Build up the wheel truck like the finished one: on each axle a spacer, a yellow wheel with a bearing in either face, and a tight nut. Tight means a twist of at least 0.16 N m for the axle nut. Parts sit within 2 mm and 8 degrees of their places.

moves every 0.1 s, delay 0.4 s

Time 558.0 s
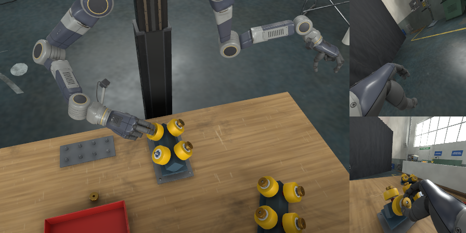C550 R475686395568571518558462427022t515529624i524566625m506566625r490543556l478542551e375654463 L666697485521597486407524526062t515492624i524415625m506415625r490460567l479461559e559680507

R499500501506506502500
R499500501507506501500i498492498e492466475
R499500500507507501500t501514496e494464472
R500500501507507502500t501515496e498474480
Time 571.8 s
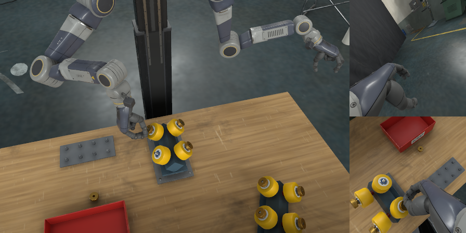C550 R474686393568572516443565450000t523553616i523564625m507562624r490541561l479540555e389656435 L665697485521597486407524526062t515492624i524415625m506415625r490460567l479461559e559680508

Rt502507501
Rt504516501
Rt503515501
hold
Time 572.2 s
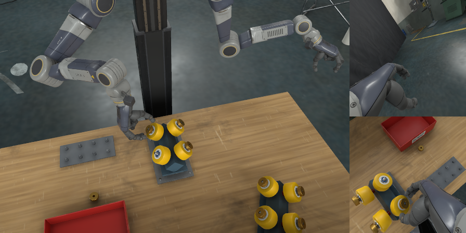C550 R476686395568571518444566449059t511502623i523576626m506577625r490540565l479539559e390656434 L666697485521597486407524526062t515492624i524415625m506415625r490460567l479461559e559680508

hold
hold
hold
R499499501499499499500
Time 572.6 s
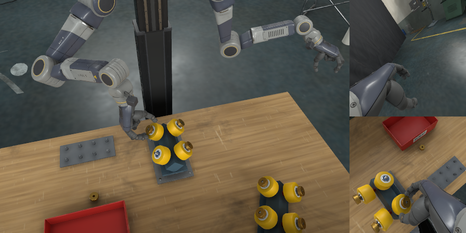C550 R476686395568571518445566449046t514514624i523576626m506576625r490540566l479539560e390656434 L666697485521597486407524526062t515492624i524415625m506415625r490460567l479461559e559680508

R499500501497497499500
R500500502493493498500
R500500502488487497500e488499515
R499499501483483496500
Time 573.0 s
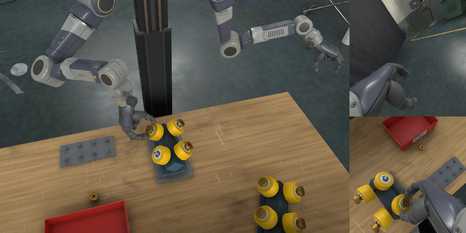C550 R476686395568571518445566449044t515517625i523576626m506576625r490540566l479539560e390656435 L666697485521597486407524526062t515492624i524415625m506415625r490460567l479461559e559680507

R498500501481481495500
R498500502482481495500e483499528
R499500502486486496500
R499500501491491497500
